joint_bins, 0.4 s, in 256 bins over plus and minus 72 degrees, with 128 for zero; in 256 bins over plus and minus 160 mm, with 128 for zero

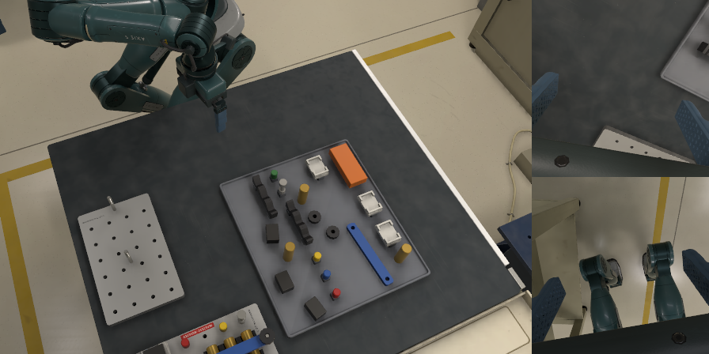R joints 104 15 -70 88 -76 114 -101, 416 -29 229, 0 0 -100, 0 -100 0, 110. L joints 112 -5 66 126 57 97 52, 170 466 191, 0 0 -100, 2 100 0, 110. Torso joints 166. Base. Camera 516 1039 1034, -35 -37 -86, -77 63 4

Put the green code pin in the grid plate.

128 128 128 128 128 128 128 255 130 131 132 128 130 120 109 167 128 128 128 128
